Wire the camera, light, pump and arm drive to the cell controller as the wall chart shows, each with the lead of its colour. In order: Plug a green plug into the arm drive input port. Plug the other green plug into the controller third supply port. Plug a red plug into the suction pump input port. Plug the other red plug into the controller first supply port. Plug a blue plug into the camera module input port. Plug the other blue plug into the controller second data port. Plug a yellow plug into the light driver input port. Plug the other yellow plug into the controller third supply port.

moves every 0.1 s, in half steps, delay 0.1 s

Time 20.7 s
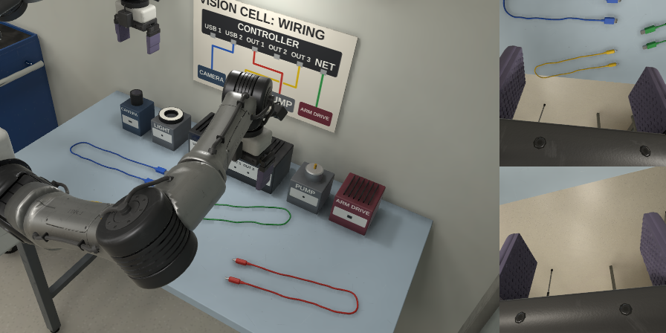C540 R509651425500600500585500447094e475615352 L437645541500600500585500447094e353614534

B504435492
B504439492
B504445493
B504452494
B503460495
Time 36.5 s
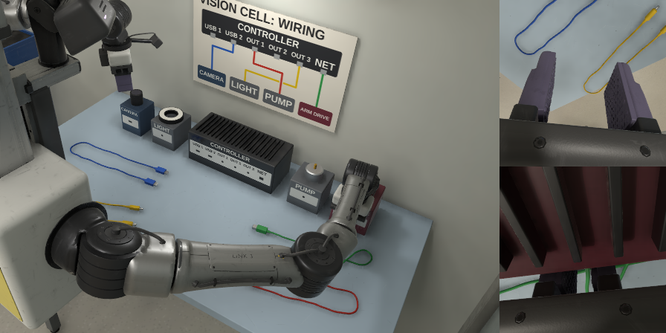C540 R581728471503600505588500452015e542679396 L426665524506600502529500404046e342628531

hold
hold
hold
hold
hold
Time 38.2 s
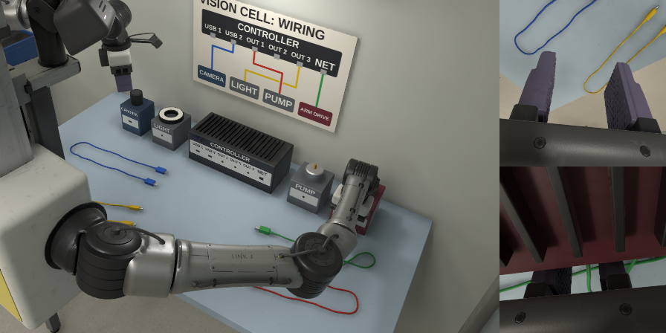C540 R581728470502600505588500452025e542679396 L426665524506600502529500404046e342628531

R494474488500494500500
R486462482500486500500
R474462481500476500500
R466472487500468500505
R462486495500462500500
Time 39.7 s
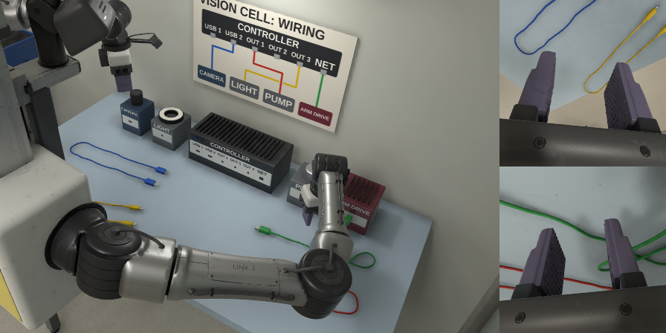C540 R557721466499600506596500529038e545676383 L426665524506600502529500404046e342628530

R460506501500462502500
R462508499500462502500
R462508501500462500504
R460512501500462500500
R460516501500462500500
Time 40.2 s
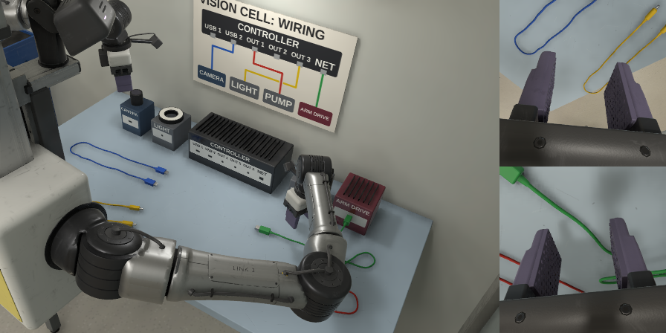C540 R547722466497600505580500560046e544678382 L426665524506600502529500404046e342628530

R460518499500462500500
R462520499500462500500
R464522501500464502500
R468520501500468502500
R476514500500476500500
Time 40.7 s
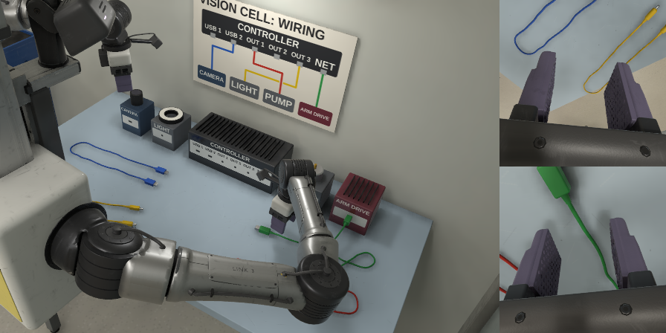C540 R537727466495600503554500584046e544680383 L426665524506600502529500404046e342628530

R486510500500486500500
hold
hold
hold
R494508502500494500489
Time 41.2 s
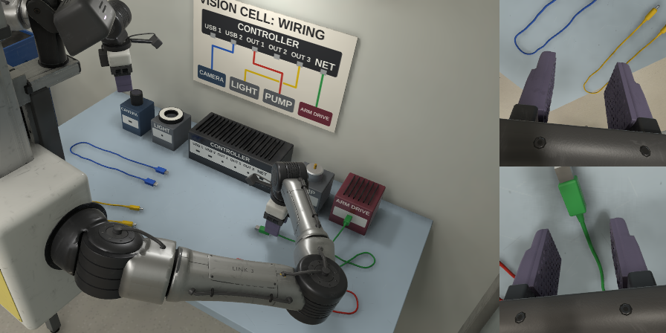C540 R533730466494600503544500590046e544681384 L426665524506600502529500404046e342628530

R488518504500486500479
R486528504500484500500
R488532504500486500500e498504506
R492530502e498504506
R498524502
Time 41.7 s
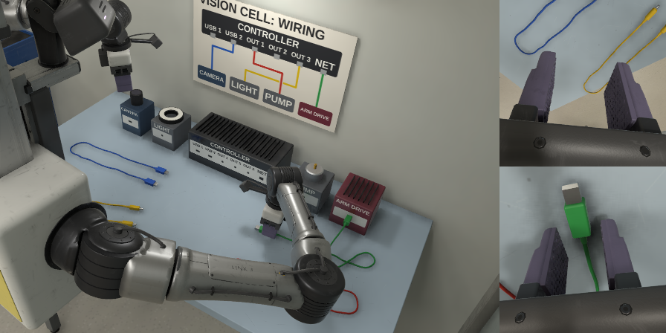C540 R531735467494600502535500594033e543683385 L426665524506600502529500404046e342628530

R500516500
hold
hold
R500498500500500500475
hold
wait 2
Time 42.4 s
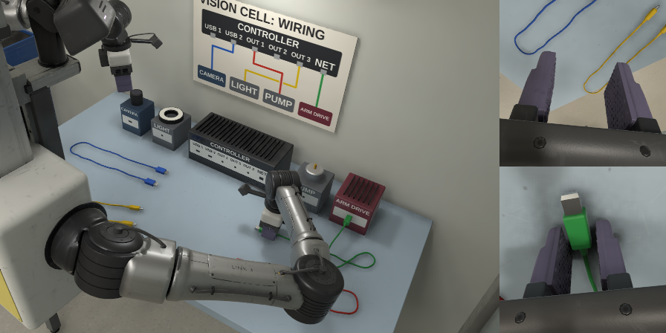C540 R530738467494600502534500594024e543684386 L426665524506600502529500404046e342628531

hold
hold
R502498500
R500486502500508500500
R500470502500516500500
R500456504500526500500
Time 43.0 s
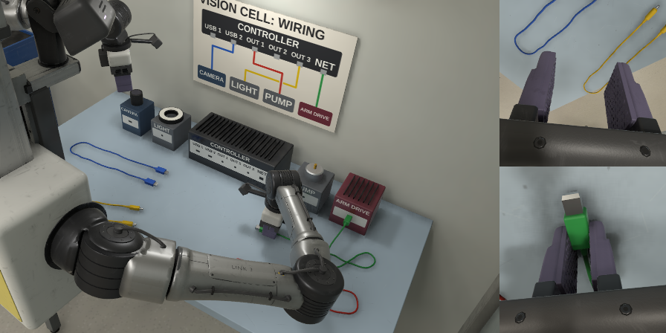C540 R530737467494600502536500593015e543684386 L426665524506600502529500404046e342628531

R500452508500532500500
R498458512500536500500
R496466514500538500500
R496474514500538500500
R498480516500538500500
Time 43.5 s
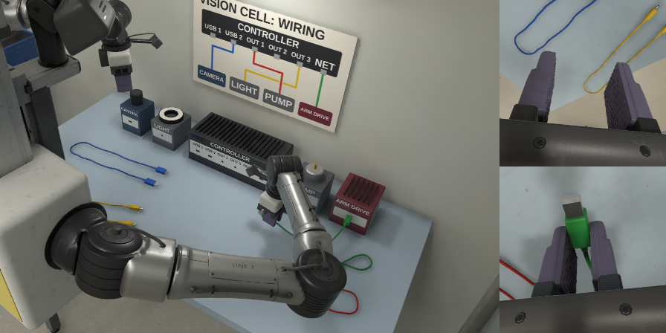C540 R530726470495600504561500579015e543680387 L426665524506600502529500404046e342628531

R498482518500538500500
R498484518500540500500
R498486518500540500500
R498486518500538500500
R496486518500538500500
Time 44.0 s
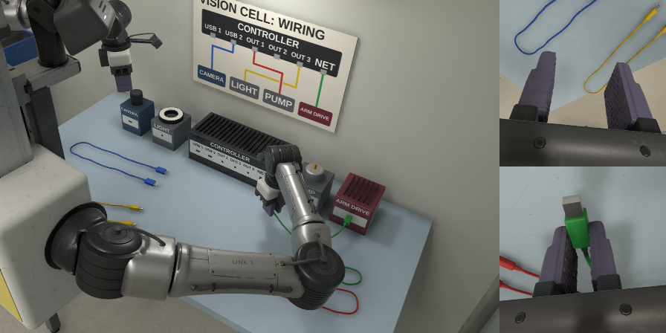C540 R530721474497600505585500552015e543680391 L426665524506600502529500404046e342628531

R496488518500538500500
R498488518500538500500
R498488518500538500500e498492518
R498488518500538500500
R498488518500538500500
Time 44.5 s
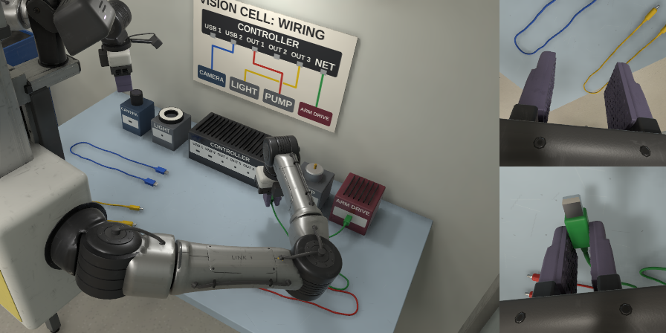C540 R529718479499600506598500520015e542680396 L426665524506600502529500404046e342628530

R498488518500540500500
R496488518500538500500
R498488518500536500500
R498488516500534500500
R498492512500526500500
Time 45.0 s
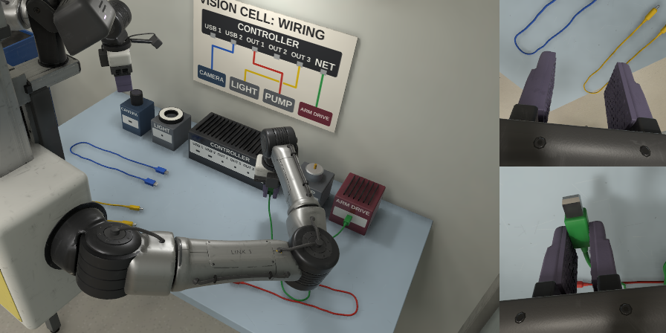C540 R528715484501600506599500485015e541679401 L426665524506600502529500404046e342628531

R498494508500516500500
R500496504500508500500
hold
R500500500
hold
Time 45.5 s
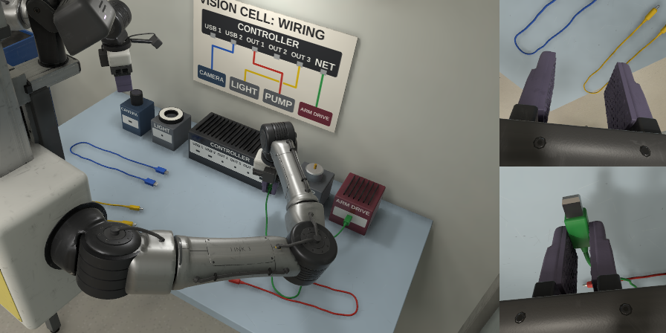C540 R528713485502600506596500471015e541679403 L426665524506600502529500404046e342628531

R498502502500502500500
R486514512496508500500
R472528525492514502500
R457540537490520504500
R451548543490524504500
R459546543490520504500
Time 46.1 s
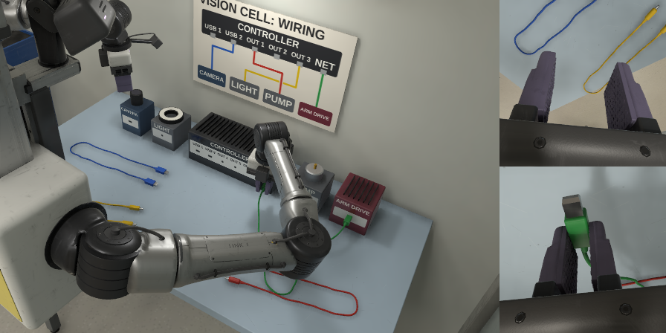C540 R523718490500600501593500463015e538682410 L426665524506600502529500404046e342628531

R475538541492514504500
R493522532496508502500
R506512524
R510504516
R508500514
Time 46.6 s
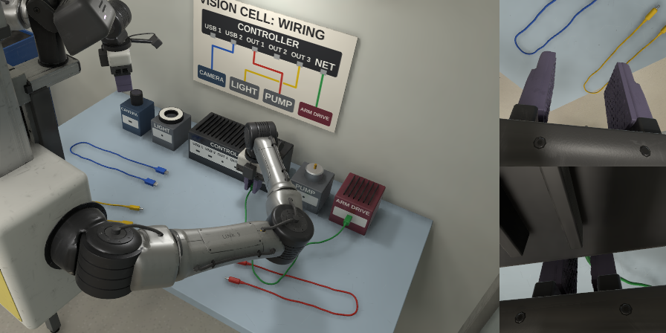C540 R517727499498600495588500452015e531686421 L426665524506600502529500404046e342628530

R506500512502500498500
R506500512504500498500e500492504
R506500510506500498500
R506500510
R506500510504500498500
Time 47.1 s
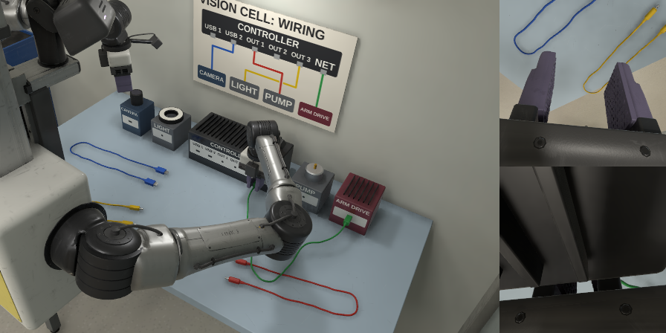C540 R519727502499600497588500452015e531684422 L426665524506600502529500404046e342628531

hold
hold
hold
R502500506502500500510
R502500506502500500509
hold
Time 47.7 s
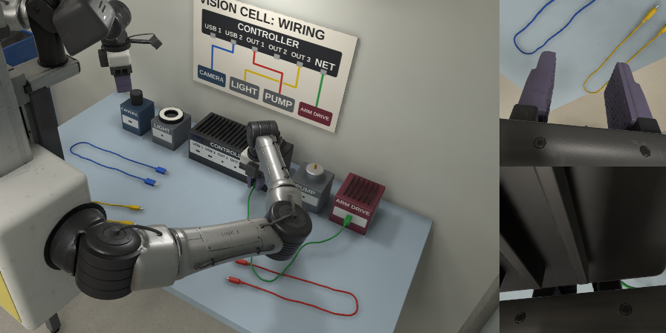C540 R520727502499600498588500452015e531684422 L426665524506600502529500404046e342628531

R502500504
hold
hold
R500500502502500498500
R500504498506500496500
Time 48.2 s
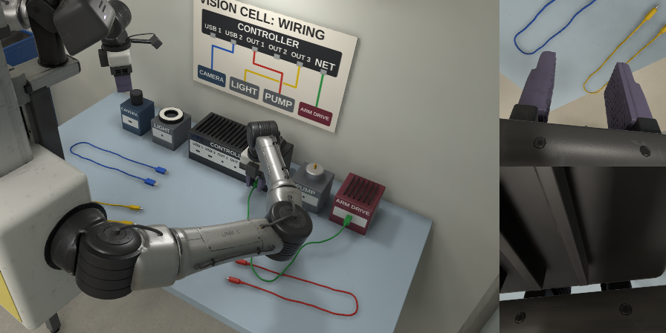C540 R520727503500600500588500452024e531685422 L426665524506600502529500404046e342628531

R498506496510500494500
R498506494512500494500
R498504496508500496500
hold
hold
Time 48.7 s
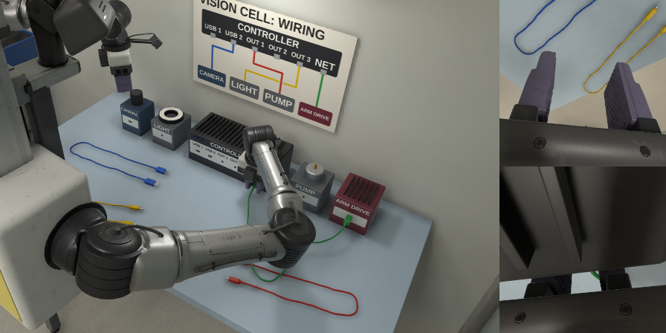C540 R519729502504600507588500452024e533686419 L426665524506600502529500404046e342628531

R500500500500500500476
hold
hold
hold
hold
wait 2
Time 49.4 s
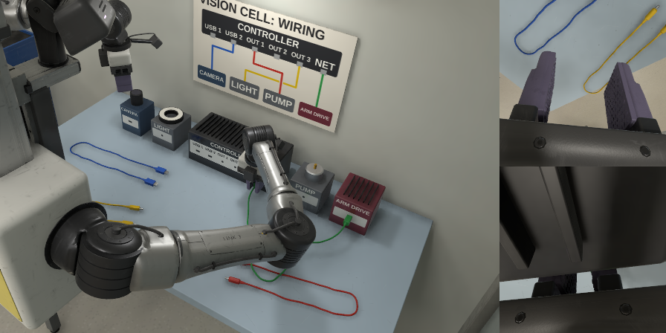C540 R519729502504600507588500452015e533686418 L426665524506600502529500404046e342628531

R500498502498500502500
R502498504496500502500
R506498510
R508498516
R512498520
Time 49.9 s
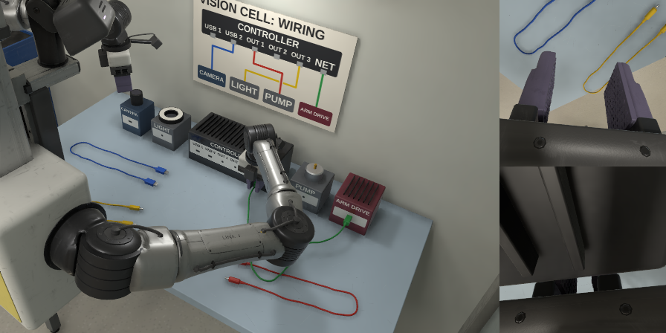C540 R520728502503600505588500452015e532686420 L426665524506600502529500404046e342628531

R514500524
R512498522502502500500
R508498516
R506498510
R502498504
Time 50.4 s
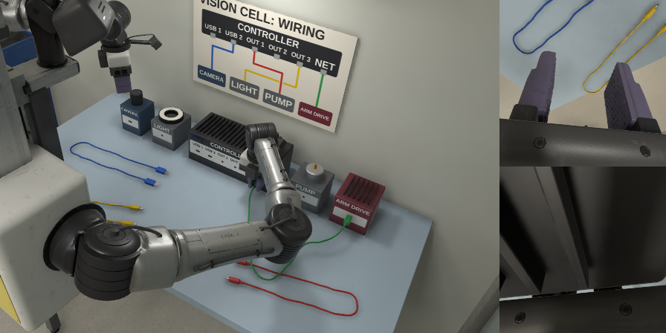C540 R520728504502600504588500452015e531685422 L426665523506600502529500404046e342628531

R500498500
R500498498
R498498498
hold
hold
R498498498500500500510
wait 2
